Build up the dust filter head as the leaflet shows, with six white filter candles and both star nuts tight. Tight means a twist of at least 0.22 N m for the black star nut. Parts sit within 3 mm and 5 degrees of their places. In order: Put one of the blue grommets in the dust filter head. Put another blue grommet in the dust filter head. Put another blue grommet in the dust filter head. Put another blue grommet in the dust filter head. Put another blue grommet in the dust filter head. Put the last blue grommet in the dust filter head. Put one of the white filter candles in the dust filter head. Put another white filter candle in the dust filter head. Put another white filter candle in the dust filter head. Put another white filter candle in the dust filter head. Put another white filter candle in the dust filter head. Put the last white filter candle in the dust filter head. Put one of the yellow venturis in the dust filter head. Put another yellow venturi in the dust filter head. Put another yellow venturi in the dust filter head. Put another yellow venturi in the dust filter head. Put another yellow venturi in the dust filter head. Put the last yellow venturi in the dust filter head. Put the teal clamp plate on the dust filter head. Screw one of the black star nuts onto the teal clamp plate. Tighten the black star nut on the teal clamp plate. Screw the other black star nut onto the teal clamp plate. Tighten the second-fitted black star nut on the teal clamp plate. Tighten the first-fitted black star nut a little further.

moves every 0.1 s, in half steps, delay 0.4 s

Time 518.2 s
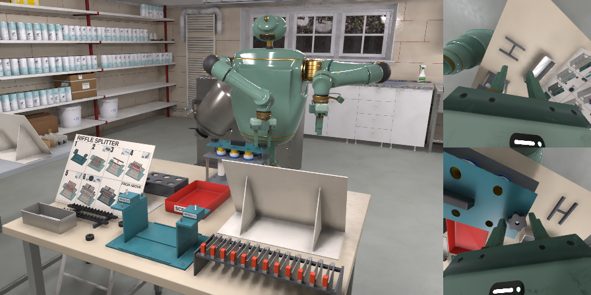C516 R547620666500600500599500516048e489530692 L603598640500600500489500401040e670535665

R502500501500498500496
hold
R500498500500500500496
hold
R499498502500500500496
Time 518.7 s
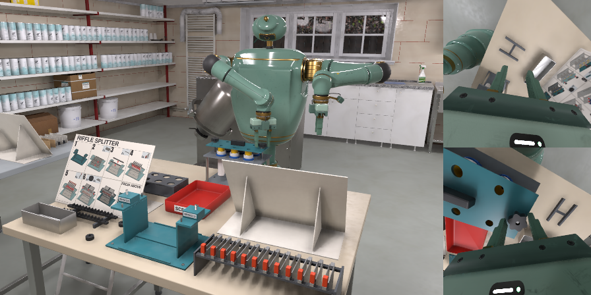C516 R547620666500600500598500519040e489529692 L603598641500600500489500401040e670535665

hold
R499498502500506500496
R499498502500532500500
R499498502500562500500
R499498502500574500500e492512501
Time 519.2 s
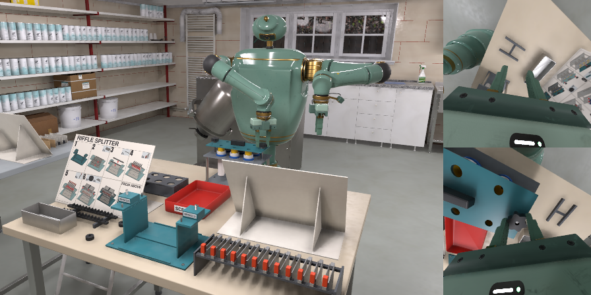C516 R547620666500600500598500520037e489530692 L603598641500600500489500401040e670535665

R499498502500576500500e492514501
R499498502500576500500
R499498502500576500500
R499498502500574500500
R499498502500574500500
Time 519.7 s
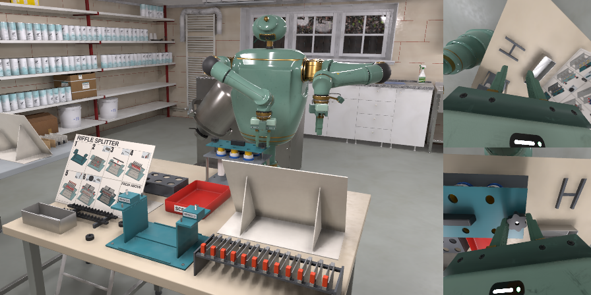C516 R547620666500600500596500473036e488531692 L603598640500600500489500401040e670535665

R499498502500576500500
R499498502500576500500
R499498502500574500500
R500498500500574500500
R500498500500576500500
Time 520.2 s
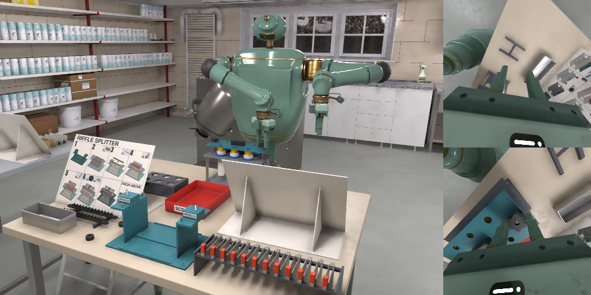C516 R547620666500600500555500416036e486534692 L603598640500600500489500401040e670534665

R499498502500576500500
R499498502500576500500
R499498502500576500500
R499498502500574500500
R499498502500574500500
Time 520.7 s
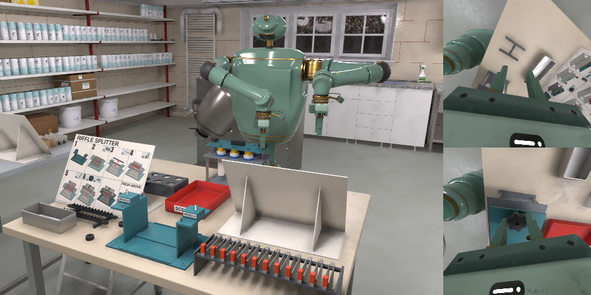C516 R547620666500600500485500401036e485537693 L603598641500600500489500401040e670534665

R500498500500576500500e493522502
R500498500501576498500
R500498500501574498500
R499498502500574500500
R499498502500574500500
